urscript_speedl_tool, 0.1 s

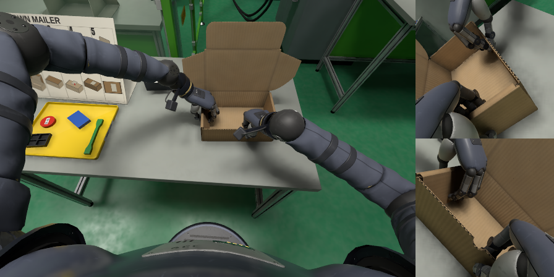R 137 530 349, -1 100 3, -23 -3 97, 0, tips 18 39 124, 22 51 126, 7 48 124, -11 45 120, -27 49 109. L -13 548 426, 0 100 0, -100 0 0, 20, tips 15 -33 122, 21 -67 125, 4 -68 124, -12 -68 121, -28 -69 109. Camera 1382, 0 85 53, 100 0 0

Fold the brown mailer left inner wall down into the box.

speedl(in_tool([-0.001, 0.000, 0.000, 0.00, 0.00, 0.00]), a=5) # right
rq_move(255) # right
set_thumb([0.000, 0.000, 0.000]) # right
set_index([0.000, 0.000, 0.000]) # right
set_middle([0.000, 0.000, 0.000]) # right
set_ring([0.000, 0.000, 0.000]) # right
set_little([0.000, 0.000, 0.000]) # right
speedl(in_tool([0.007, 0.016, 0.015, 0.00, 0.00, 0.00]), a=5) # left
rq_move(255) # left
set_thumb([0.002, -0.012, -0.006]) # left
set_index([0.005, 0.034, -0.011]) # left
set_middle([-0.001, 0.028, -0.009]) # left
set_ring([0.000, 0.011, -0.006]) # left
set_little([-0.001, 0.028, 0.000]) # left
